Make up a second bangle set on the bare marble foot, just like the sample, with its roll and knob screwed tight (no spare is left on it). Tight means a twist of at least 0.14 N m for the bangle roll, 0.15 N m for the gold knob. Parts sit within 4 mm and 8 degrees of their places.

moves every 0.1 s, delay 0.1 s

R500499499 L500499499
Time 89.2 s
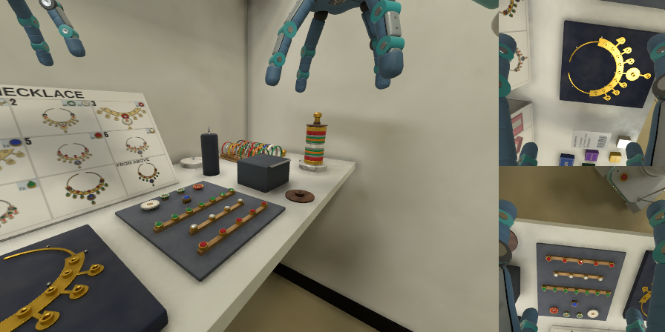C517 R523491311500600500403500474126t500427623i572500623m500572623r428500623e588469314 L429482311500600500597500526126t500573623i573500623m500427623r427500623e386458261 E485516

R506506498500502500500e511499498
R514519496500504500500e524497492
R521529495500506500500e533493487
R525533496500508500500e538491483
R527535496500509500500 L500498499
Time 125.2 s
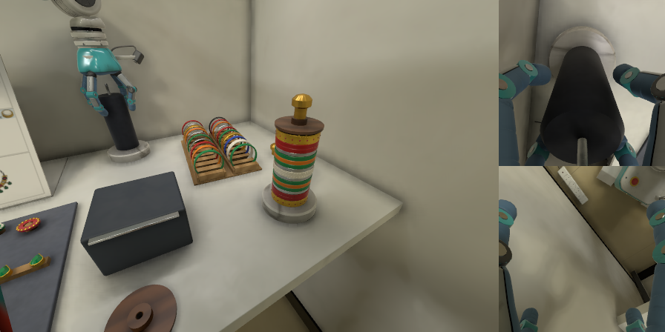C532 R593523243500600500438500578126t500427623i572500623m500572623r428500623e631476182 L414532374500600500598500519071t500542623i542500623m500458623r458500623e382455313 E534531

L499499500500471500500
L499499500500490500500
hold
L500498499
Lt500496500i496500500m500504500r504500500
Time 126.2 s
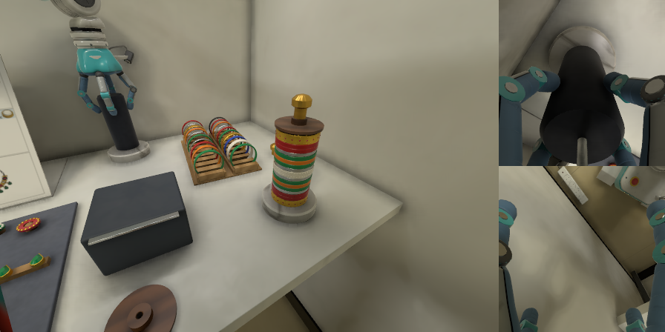C532 R593523243500600500438500578126t500427623i572500623m500572623r428500623e631476182 L414532374500600500590500543053t500533623i533500623m500466623r466500623e382455313 E534531

Lt500483493i475500490m500526489r527500489
Lm500525490
Li477500491r525500490
Lm500524491
L500499500
L500501500
L500503500500503500500
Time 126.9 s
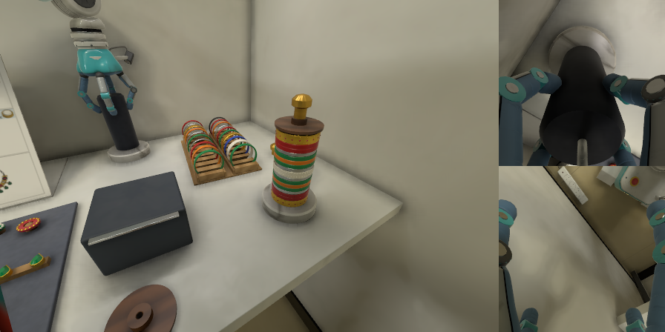C532 R593523243500600500438500578126t500427623i572500623m500572623r428500623e631476182 L414532374500600500590500543051t500532622i532500622m500467622r467500622e382455313 E534531

L500504500500521500500
L500503500500541500500
L500503500500550500500
L500503500500552500500
L500503500500552500500e502499502
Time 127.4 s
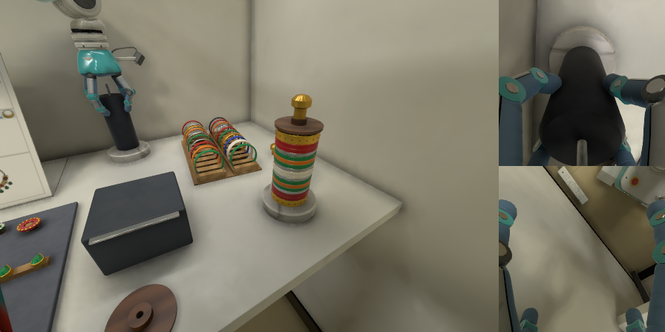C532 R593523243500600500438500578126t500427623i572500623m500572623r428500623e631476182 L414533374500600500597500475051t500532622i531500622m500467622r467500622e382456313 E534531

L500503500500552500500
L500503500500552500500
L500503500500551500500
L500503500500551500500
L499503500500552500500
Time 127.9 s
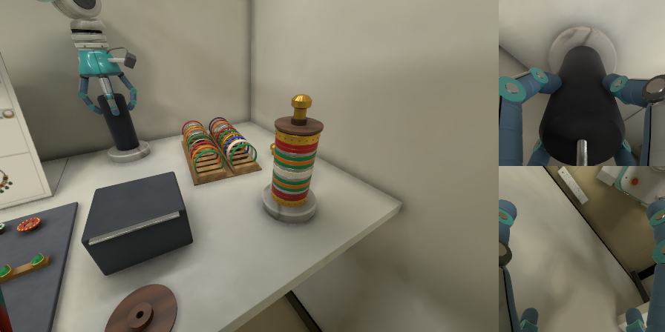C532 R593523243500600500438500578126t500427623i572500623m500572623r428500623e631476182 L414533374500600500535500406051t500532622i531500622m500467622r467500622e382455313 E534531

L499503500500552500500
L500504500500548500500
L500504500500530501500
L500503500499512500500
L500503500499503500500
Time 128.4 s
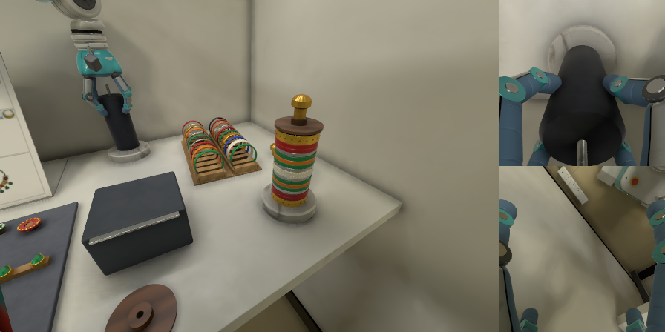C532 R593523243500600500438500578126t500427623i572500623m500572623r428500623e631476182 L414533374500600500471500404051t500532622i532500622m500467622r467500622e382456313 E534531

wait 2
L500502500t500488496i482500494m499518494r519500494
L500501501t500496499i494500499m500507499r507500499
L500500500t500501500i501500500m500499500r499500500
L500498500500497500500t500502500i502500500m500498500r498500500
L500498500500479500500t500503500i503500500m500497500r497500500
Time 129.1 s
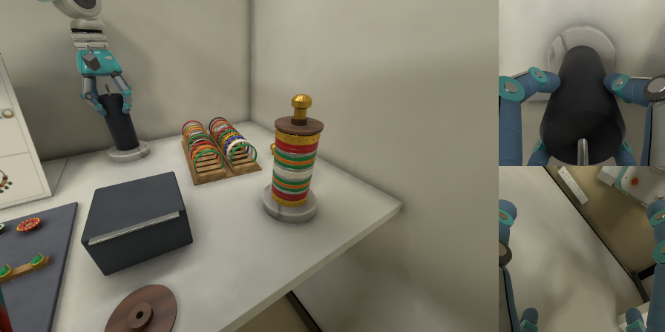C532 R593523243500600500438500578126t500427623i572500623m500572623r428500623e631476182 L414532374500600500472500404055t500534622i534500623m500466622r465500623e382456313 E534531

L500498500500459500500t500504500i504500500m500496500r496500500
L500498500500451500500t500507500i507500500m500494500r494500500
L500498500500449500500m500494500
L500498500500449500500t500504501i505500501m500496501
L500498500501449500500r498500501
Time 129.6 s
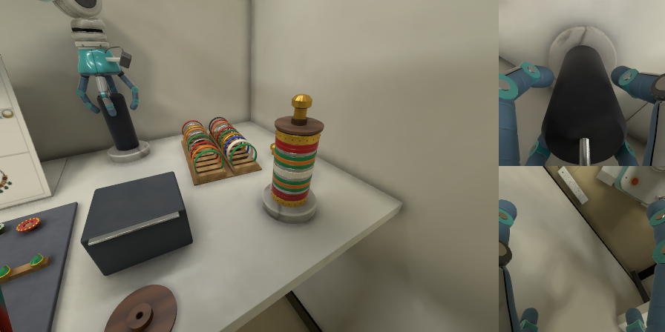C532 R593523243500600500438500578126t500427623i572500623m500572623r428500623e631476182 L414532374500600499556500417069t500541623i541500623m500459623r460500623e382456313 E534531

L500498500501449500500e501497500
L500498499500449500500m500499500
L500498499500450500500
L498498499500449500500
L499498499500449500500
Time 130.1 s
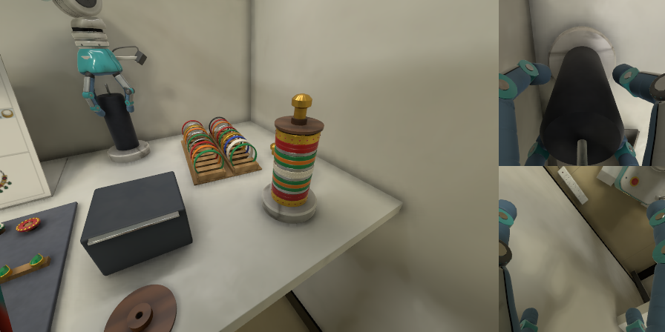C532 R593523243500600500438500578126t500427623i572500623m500572623r428500623e631476182 L414532374500600500600500499071t500542623i542500623m500458623r458500624e382455313 E534531

L499498499500453500500
L500498499500471500500
L499498500501490500500
hold
L500499499500500500500
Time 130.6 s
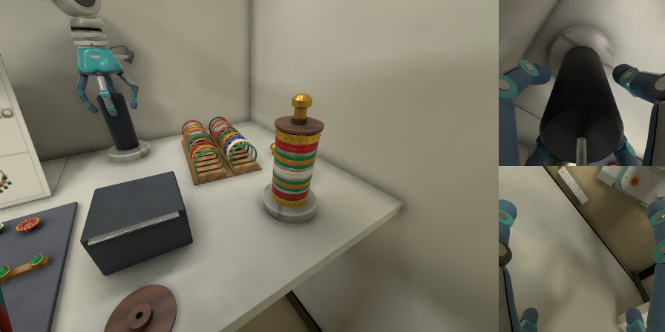C532 R593523243500600500438500578126t500427623i572500623m500572623r428500623e631476182 L414532374500600500590500543071t500542623i542500623m500458623r458500624e382455313 E534531

hold
Lt500496500i496500500m500504500r504500500
Lt500488500i488500500m500512500r512500500
L500499499t500488500i488500500m500512500r512500500
Lr508500500
L500499500t500495498i492500497m500508497r508500497
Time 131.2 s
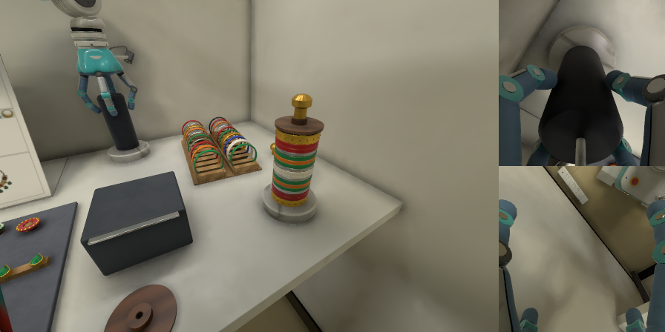C532 R593523243500600500438500578126t500427623i572500623m500572623r428500623e631476182 L414532374500600500590500543054t500533624i534500624m500465623r466500624e382455313 E534531

Lt500488495i482500493m500519493r518500493
Lt500482492i473500488m500528488r527500488
Li474500489m500527489
Li475500490m500527490
Lt500484494
hold
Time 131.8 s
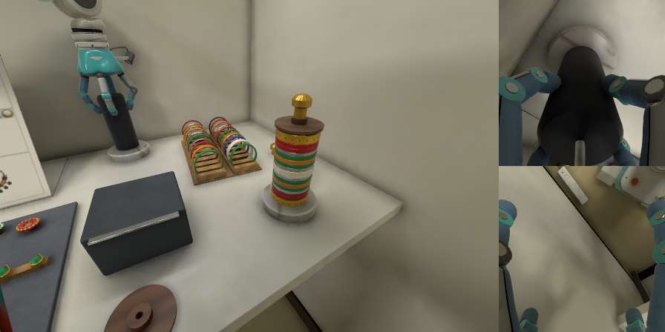C532 R593523243500600500438500578126t500427623i572500623m500572623r428500623e631476182 L414532374500600500590500543051t500531622i532500623m500466623r468500623e382455313 E534531

L500501499
L500503499500504500500
L500504500500522500500
L500504500500541500500
L500504500500550500500
L500504500499552500500
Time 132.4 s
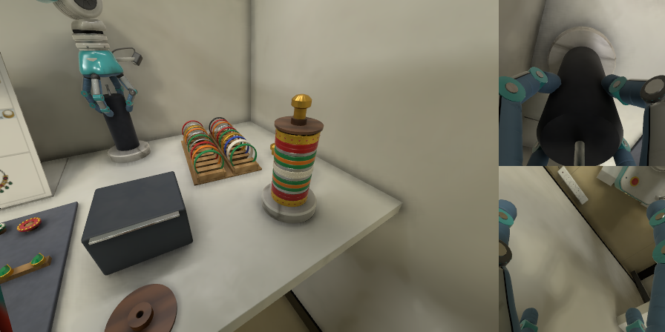C532 R593523243500600500438500578126t500427623i572500623m500572623r428500623e631476182 L414533374500600501600500494051t500531622i532500622m500466623r468500622e382456313 E534531

L500504500499552500500e502498501
L500504500500552500500
L500504500500552500500
L499504500499552500500
L500504501499552500500
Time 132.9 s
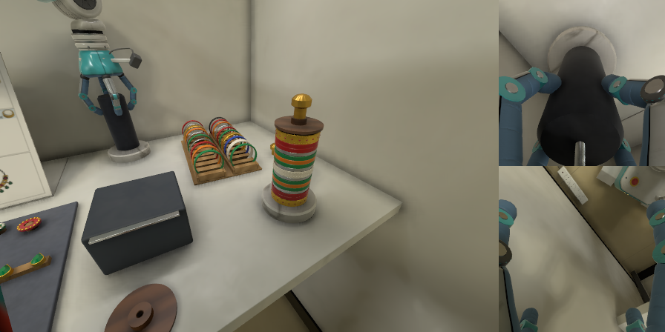C532 R593523243500600500438500578126t500427623i572500623m500572623r428500623e631476182 L414533374500600500551500414051t500531622i532500622m500466623r468500622e382455313 E534531

L500503502499552500500
L500504502500553500500i476499491r526499490
L500504501500549500500i475499491r526499490
L501504501500530500500i475499491r526499490
L501504502499511499500i475499491r526499490
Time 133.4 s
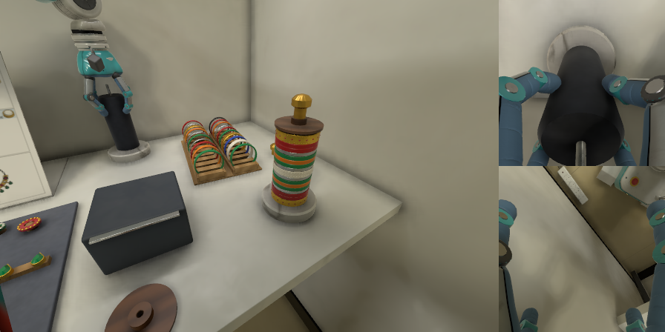C532 R593523243500600500438500578126t500427623i572500623m500572623r428500623e631476182 L414533374499600500471500404051t500531622i532500622m500467622r468500622e382456313 E534531

Li475499491r526499490
L501504501500501500500i475499490r526499490
Li475499490r526499490
Li475499490r526499490
Lt500487496i481499494m500520494r520499494
L501502502t500496499i493500499m500507499r507500499
L501501502t500501500i501500500m500499500r499500500
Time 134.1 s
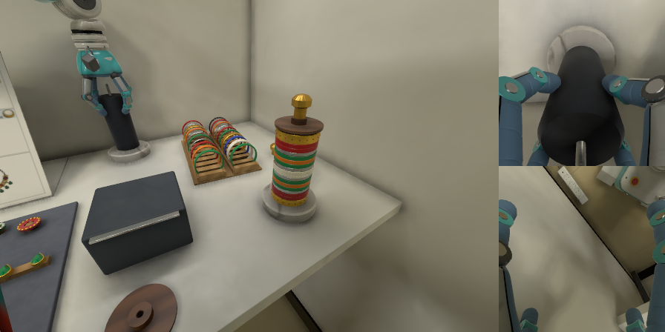C532 R593523243500600500438500578126t500427623i572500623m500572623r428500623e631476182 L414533374500600500468500405051t500531622i532500622m500467622r468500623e382456313 E534531

L501499502t500502500i502500500m500498500r498500500
L501497501500496500500t500503500i503500500m500497500r497500500
L501497500500478500500t500503500i504500500m500496500r497500500
L501498500500459500500t500507500i507500500m500494500r493500500
L500499499500451500500t500507500
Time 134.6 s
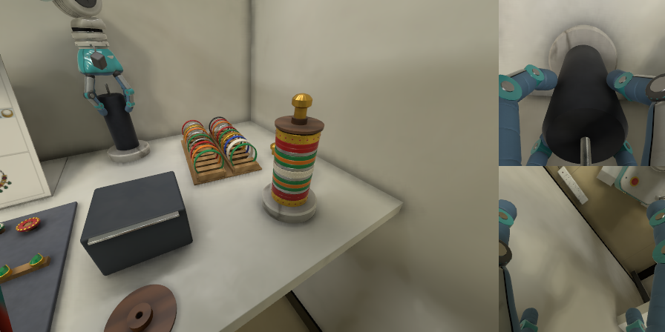C532 R593523243500600500438500578126t500427623i572500623m500572623r428500623e631476182 L414532374500600500500500400062t500538623i538500623m500462623r462500623e382456313 E534531

L499499499500449500500t500504500m500496500
L499498499500449500500
L499498499500449500500
L499498499500449500500
L499498500501449500500
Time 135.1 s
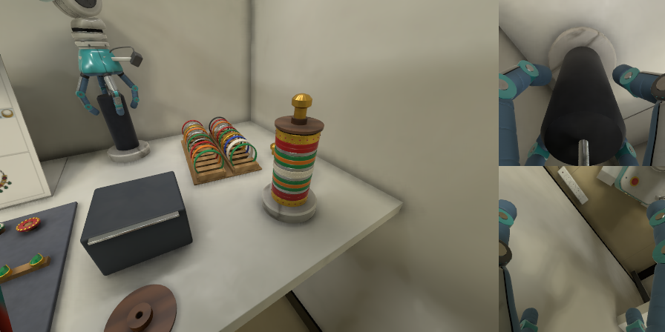C532 R593523243500600500438500578126t500427623i572500623m500572623r428500623e631476182 L414532374500600499577500436070t500542623i541500623m500458623r458500623e382456313 E534531

L499498500501449500500
L500499499500449500500e502496501
L500499499500448500500
L501498500500452500500
L500498499500470500500
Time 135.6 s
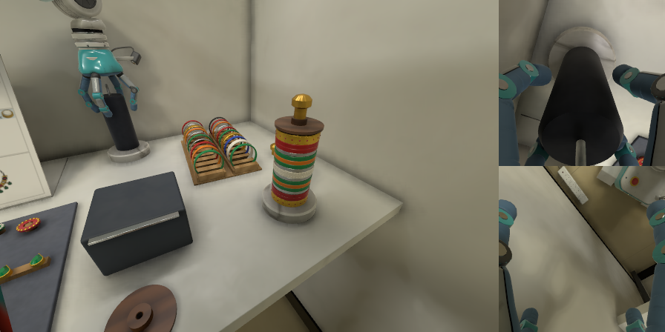C532 R593523243500600500438500578126t500427623i572500623m500572623r428500623e631476182 L414533374500600500594500535070t500542623i541500623m500458623r458500623e382455313 E534531

hold
hold
hold
Lt500492500i492500500m500508500r508500500
L499499499t500488500i488500500m500512500r512500500
Lt500488500i488500500m500512500r512500500
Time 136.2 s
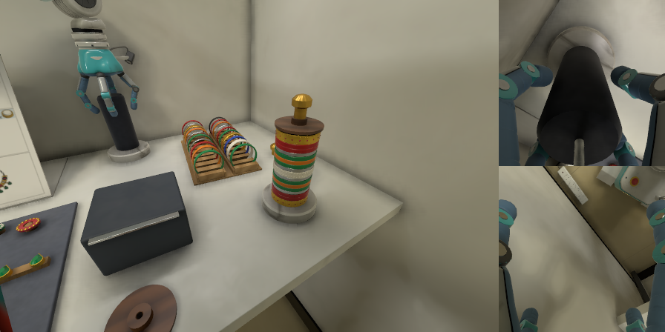C532 R593523243500600500438500578126t500427623i572500623m500572623r428500623e631476182 L414532374500600500590500543063t500538623i538500623m500462623r461500623e382455313 E534531

Lt500499500i498500500m500502500r503500500
Lt500495498i490500497m500510497r509500497
Lt500488496i480500493m500521493r519500493
Lt500483494i474500490m500526490r524500490
Li475500490
hold
L499498500
L499500500
L499503500
L499504500500511500500
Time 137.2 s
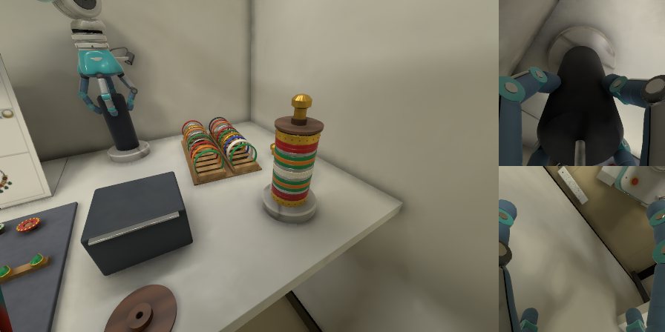C532 R593523243500600500438500578126t500427623i572500623m500572623r428500623e631476182 L414533374500600500590500543051t500531622i532500622m500466622r468500622e382455313 E534531

L499504500500532500500
L499504500499547500500
L499504500499552500500
L499504500500552500500
L499504500500552500500
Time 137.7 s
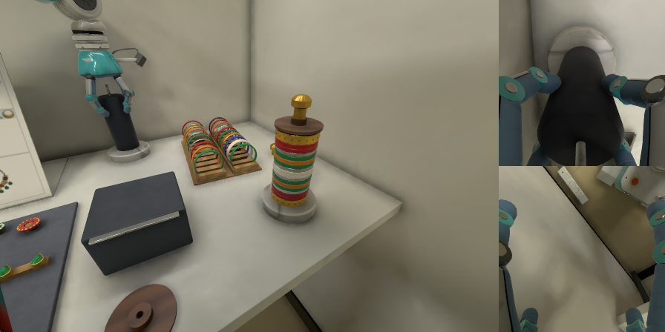C532 R593523243500600500438500578126t500427623i572500623m500572623r428500623e631476182 L414533374500600500594500465051t500531622i532500622m500467622r468500622e382455313 E534531

L500504501500552500500
L500504501500552500500
L500504501500552500500i477499492
L500504501500552500500
L500504501500552500500
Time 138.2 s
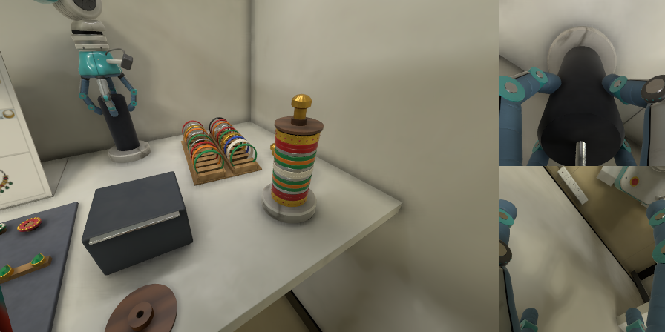C532 R593523243500600500438500578126t500427623i572500623m500572623r428500623e631476182 L414533374500600500524500403051t500531622i532500622m500467622r467500622e382456313 E534531

L500504502500552500500
L500504502499541500500
L501503502500520500500
hold
L501504501500501500500
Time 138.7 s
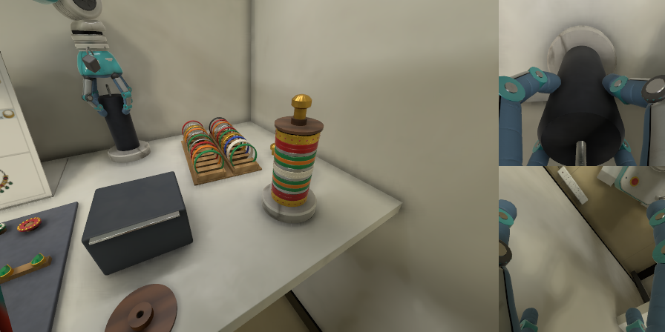C532 R593523243500600500438500578126t500427623i572500623m500572623r428500623e631476182 L414533374500600500469500405051t500532622i532500622m500467622r468500622e382456313 E534531

hold
L501503502t500492498i488500497m500513497r512500497
L501501502t500501500i499500500m500501500r501500500
L501500502t500501500i501500500m500499500r499500500
L500498501t500502500i502500500m500497500r498500500
L500498501500489500500t500503500i503500500m500496500r497500500
L500498500500468500500t500506500i507500500m500493500r493500500
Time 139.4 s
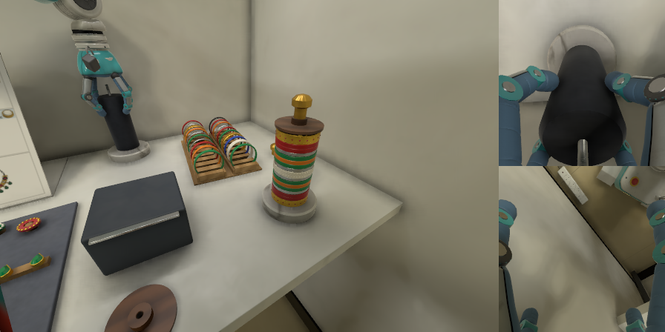C532 R593523243500600500438500578126t500427623i572500623m500572623r428500623e631476182 L414533374500600500469500405056t500535623i535500623m500465622r465500622e382456313 E534531

L500498499500454500500t500507500e502496501
L500498499500449500500m500496501r495500501
L500498500501448500500
L498499499500449500500
L498498499500449500500i501500501m500499500
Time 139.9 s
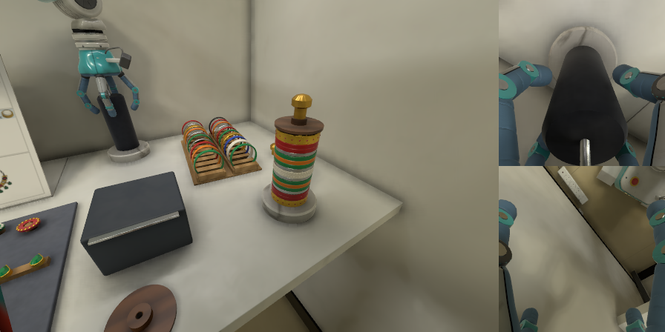C532 R593523243500600500438500578126t500427623i572500623m500572623r428500623e631476182 L414533374500600500547500412070t500542623i541500623m500459623r458500623e382455313 E534531

L499498500500449500500
L500498500500449500500
L500499499500448500500
L500499499501448500500
L500498499501449500500
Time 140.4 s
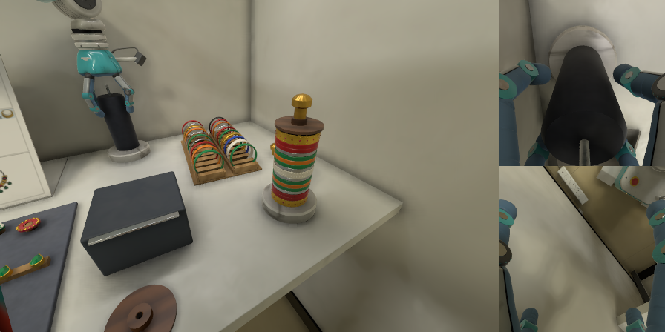C532 R593523243500600500438500578126t500427623i572500623m500572623r428500623e631476182 L414533374500600499599500489071t500542623i542500623m500458623r458500623e382455313 E534531

L500498499500461500500
L500498499500481500500
hold
hold
Lt500496501i496500500m500504500r504500500
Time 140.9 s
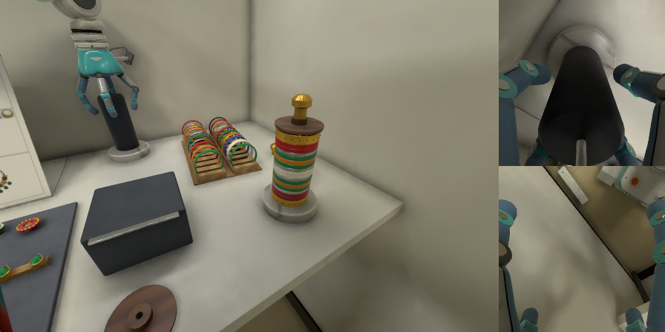C532 R593523243500600500438500578126t500427623i572500623m500572623r428500623e631476182 L414533374500600500590500544071t500542623i542500623m500458623r458500623e382455313 E534531

L499498500t500488501i488500500m500512500r512500500
Li488500500m500512500r512500500
L500498500t500492500r508500500
Lt500495498i493500498m500507498r508500498
Lt500488495i483500494m500517494r519500493
Lt500482493i474500489m500527489r528500488
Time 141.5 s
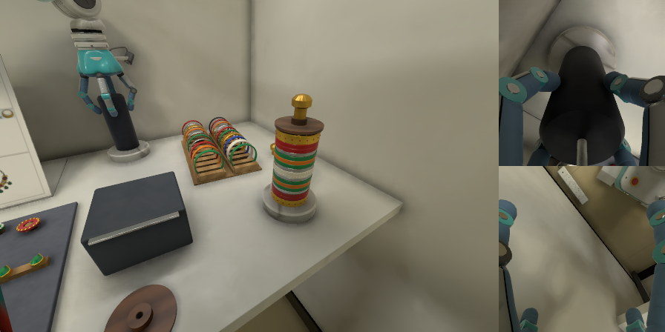C532 R593523243500600500438500578126t500427623i572500623m500572623r428500623e631476182 L414533374500600500590500543053t500533623i532500624m500466623r466500624e382455313 E534531

hold
Li476500490
hold
L500499499
L500501499
L500503499500504500500
L500504499500522500500
L500504498499541500500
L500503498499550500500
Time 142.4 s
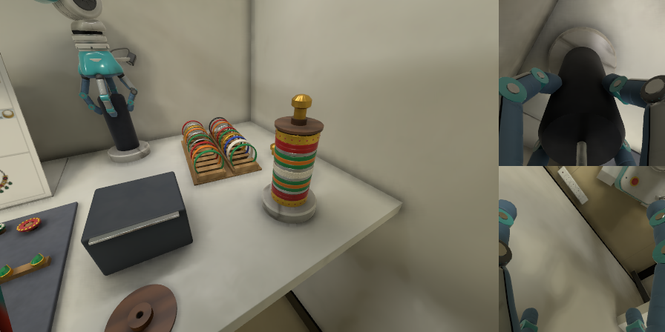C532 R593523243500600500438500578126t500427623i572500623m500572623r428500623e631476182 L414533374500600501595500530051t500531623i531500623m500467623r467500623e382456313 E534531

L499503499500552500500
L499503499500552500500e501499501
L499503500499552500500
L499503500499552500500
L499503500500552500500
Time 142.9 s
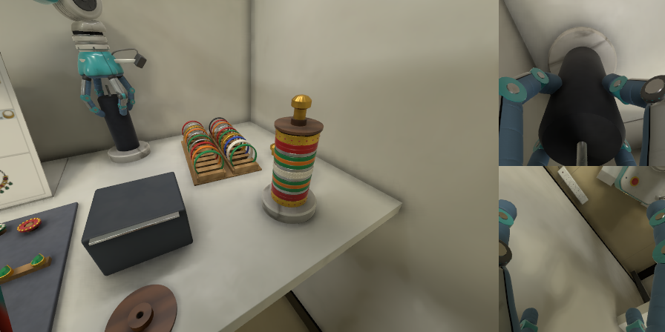C532 R593523243500600500438500578126t500427623i572500623m500572623r428500623e631476182 L414533374500600500580500440051t500531623i531500623m500467623r467500623e382456314 E534531

L499503500500552500500m499525490
L499503500500552500500m499525490
L499503501500552500500i477499491m498525490r526499490
L499503501500549500500i477499491m498525490r526499490
L500503501500531500500i477499491m498525490
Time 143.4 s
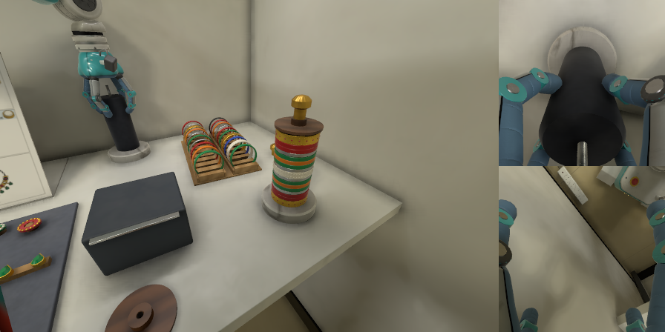C532 R593523243500600500438500578126t500427623i572500623m500572623r428500623e631476182 L414533374500600500495500400051t500532623i531500623m500467622r467500623e382456313 E534531

Li477499491m498525490r527499489
Li477499491m498525490r527499489
Li477499491m498525490r526499490
Lt500488496i482499494m498519494r520499493
L499502501t500496499i494500499m499507499r507500499
L499500502t500501500i501500500m500499500r499500500
L499499502t500502500i502500500m500498500r498500500
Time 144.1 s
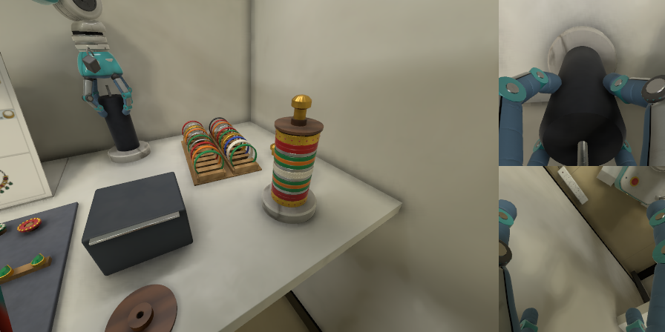C532 R593523243500600500438500578126t500427623i572500623m500572623r428500623e631476182 L414533374500600500469500405053t500533623i533500623m500467623r466500623e382456313 E534531

L500498501500497500500t500502500i502500500m500497500r497500500
L500498500500479500500t500503500i503500500m500496500r496500500
L499498499500459500500t500507500i508500500m500493500r494500500
L499498499500450500500t500507500
L500498499500449500500t500504500
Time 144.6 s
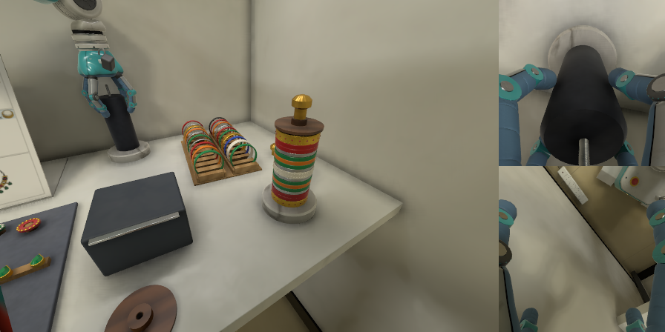C532 R593523243500600500438500578126t500427623i572500623m500572623r428500623e631476182 L414533374500600500510500401065t500540623i538500623m500461623r461500623e382456313 E534531

L500499499500449500500r498500500e502497501
L500499500500449500500
L500497500500449500500
L499498499500449500500
L499498500500449500500
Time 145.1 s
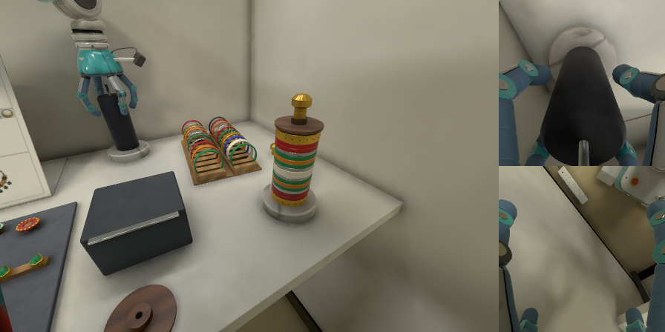C532 R593523243500600500438500578126t500427623i572500623m500572623r428500623e631476182 L414533374500600500592500461070t500542623i542500623m500459623r458500623e382455313 E534531

L500498500500449500500
L500499499500449500500
L500499499500452500500
L500499500500470500500
L500498500
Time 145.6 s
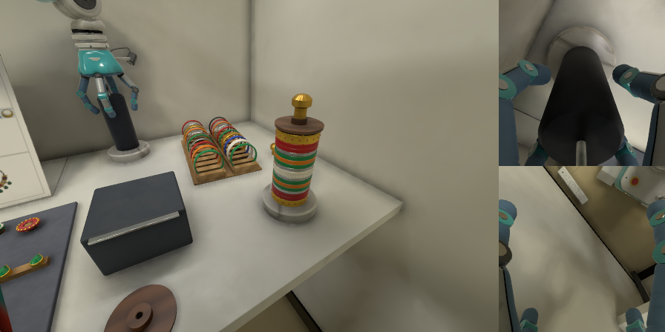C532 R593523243500600500438500578126t500427623i572500623m500572623r428500623e631476182 L414533374501600500592500540070t500542623i542500623m500459623r458500623e382455313 E534531

hold
L500498499500500500500
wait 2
Lt500496500i496500500m500504500r504500500
L499498500t500488500i488500500m500512500r512500500
Lt500488500i488500500r512500500
Lt500492500i492500500m500508500r508500500
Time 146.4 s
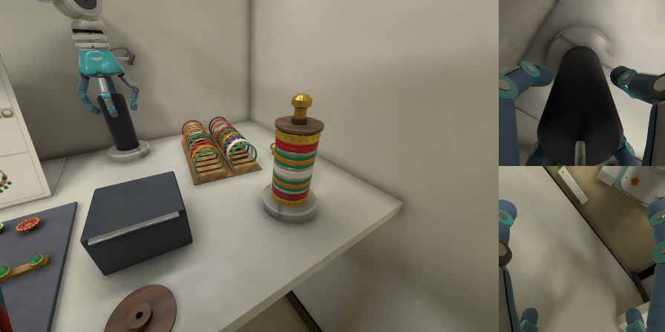C532 R593523243500600500438500578126t500427623i572500623m500572623r428500623e631476182 L414533374500600499590500543057t500535623i536500623m500464623r464500623e382456313 E534531

Lt500498499i495500498m500507498r506500498
Lt500491496i485500495m500517494r517500494
Lt500484493i476500490m500527489r526500489
Li477500491m500525490
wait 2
L499498500t500486495
L499500499
L499503499501503500500
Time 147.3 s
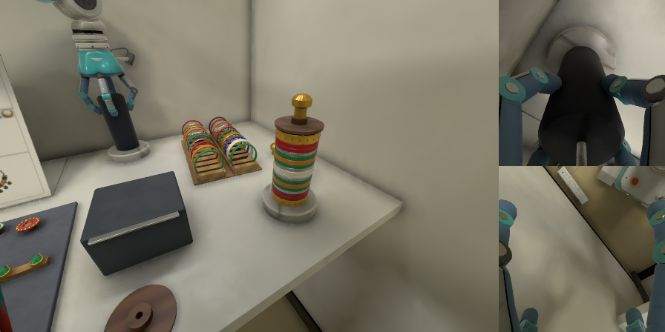C532 R593523243500600500438500578126t500427623i572500623m500572623r428500623e631476182 L414533374500600499590500543051t500531622i531500622m500467622r467500622e382456313 E534531

L499503499500521500500
L499503500500541500500
L499503500500550500500
L499502499500551501500
L499503500500551501500
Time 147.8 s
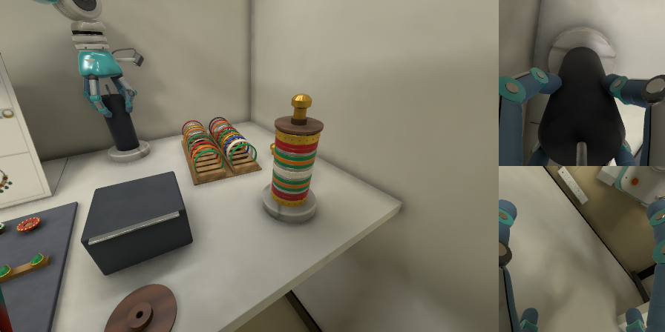C532 R593523243500600500438500578126t500427623i572500623m500572623r428500623e631476182 L414533374500600500599500485051t500531622i531500622m500467622r467500622e382456313 E534531

L498503500500552500500e501499501
L498502500500552500500
L498502500500551500500
L498502500500552500500
L499502501500552501500
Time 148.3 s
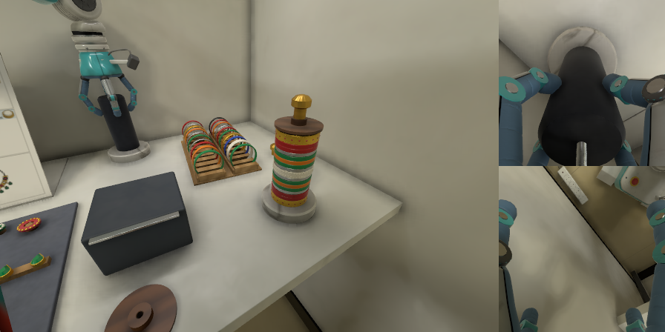C532 R593523243500600500438500578126t500427623i572500623m500572623r428500623e631476182 L414533374500600500544500410051t500532622i531500622m500467622r467500622e382456313 E534531

L499503501500551501500
L499503501500548500500
L499503501500530500500
L499503501500511500500
Lt500485495i478500492m499524492r524500492
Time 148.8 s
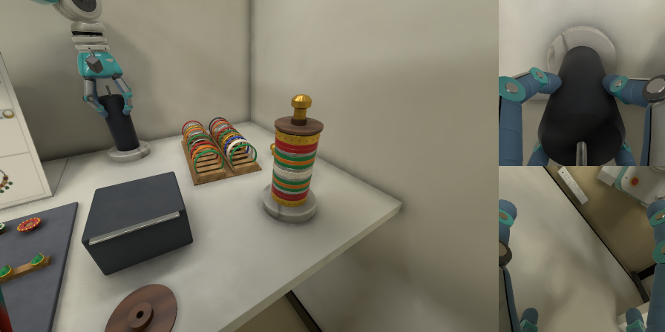C532 R593523243500600500438500578126t500427623i572500623m500572623r428500623e631476182 L414534374500600500472500404051t500532622i532500622m500467622r467500622e382456313 E534531

hold
Lt500488496i483500494m499518494r518500494
L499501501t500496499i494500499m500506499r506500499
L499500501t500501500i501500500m500499500r499500500
L500499500t500502500i502500500m500498500r498500500
L499497500500497500500t500503500i503500500m500497500r497500500
L499497501500479500500t500504500i503500500m500496500r496500500
L499497501500459500500t500507500i508500500m500494500r494500500
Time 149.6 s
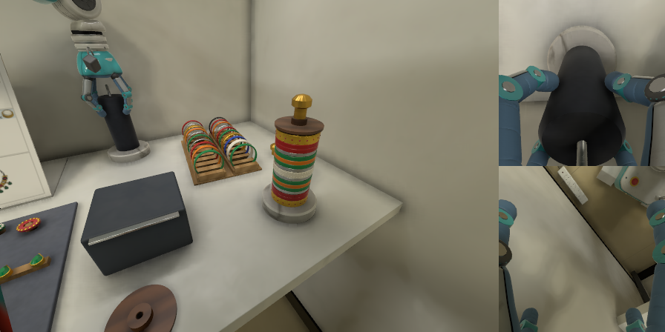C532 R593523243500600500438500578126t500427623i572500623m500572623r428500623e631476182 L414533374500600500476500403057t500535622i535500622m500464622r464500622e382456313 E534531

L500499500500451500500t500506501m500495501
L500499499500449500500i505500501m500496501r496500501
L500499499500449500500
L499498499500450500500e501497500
L500498499500449500500
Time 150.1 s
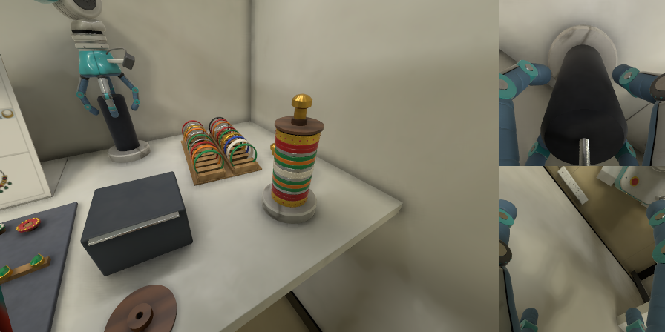C532 R593523243500600500438500578126t500427623i572500623m500572623r428500623e631476182 L414533374500600500564500423070t500542623i542500623m500459623r458500623e382456313 E534531

L501498500500449500500
L500499500500449500500
L499498500500449500500
L499498499501449500500
L500498499501453500500
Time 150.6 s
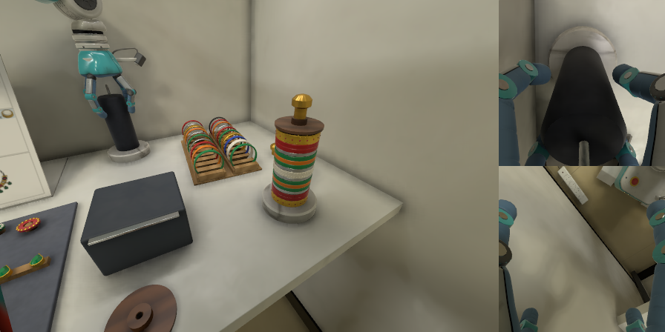C532 R593523243500600500438500578126t500427623i572500623m500572623r428500623e631476182 L414533374500600499600500499070t500542623i542500623m500458623r458500623e382456313 E534531

L500498499500471500500
L500498499500490500500
hold
L499498500500500500500
hold
